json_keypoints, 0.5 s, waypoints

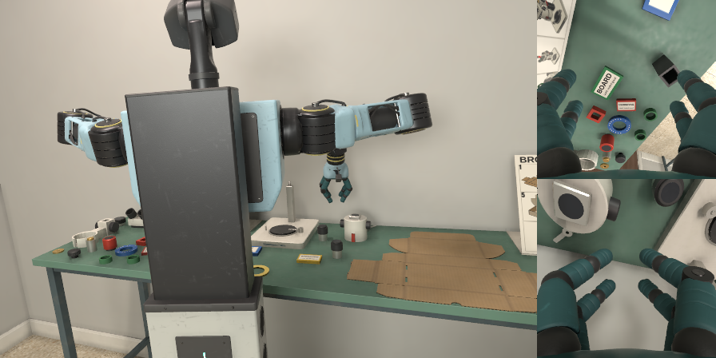R 517 -304 921, 28 1 -96, -4 100 0, 25, tips 19 -21 132, 19 21 131, -19 21 131, -19 -20 131. L 439 201 959, 0 0 -100, -98 -18 0, 99, tips 19 58 131, 19 -57 131, -19 -57 131, -19 57 131. Base. Camera -776 -208 1262, 97 10 -20, 9 -99 -7
{"right": {"points": [484.0, -305.7, 1036.1, 518.0, -327.0, 920.7, 516.2, -281.6, 920.8], "thumb": [18.6, -21.1, 131.5], "index": [18.6, 20.5, 131.2], "middle": [-18.6, 20.7, 131.2], "ring": [-18.6, -20.3, 131.3]}, "left": {"points": [439.1, 201.6, 1079.2, 380.2, 190.7, 959.4, 497.1, 212.2, 958.9], "thumb": [18.6, 57.8, 131.1], "index": [18.6, -57.2, 131.0], "middle": [-18.6, -57.2, 131.0], "ring": [-18.6, 57.5, 131.1]}, "base": [0.0, 0.0, 0.000]}

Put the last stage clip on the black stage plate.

{"right": {"points": [483.4, -307.7, 1035.5, 517.5, -328.4, 920.2, 515.7, -283.6, 920.3], "thumb": [18.6, -21.5, 131.3], "index": [18.6, 19.8, 131.3], "middle": [-18.6, 20.6, 131.2], "ring": [-18.6, -19.7, 131.3]}, "left": {"points": [438.4, 200.4, 1079.8, 379.5, 189.7, 960.0, 496.7, 211.2, 959.7], "thumb": [18.6, 58.0, 131.1], "index": [18.6, -57.7, 130.9], "middle": [-18.6, -56.5, 131.6], "ring": [-18.6, 57.8, 131.0]}, "base": [2.3, 11.6, 0.080]}
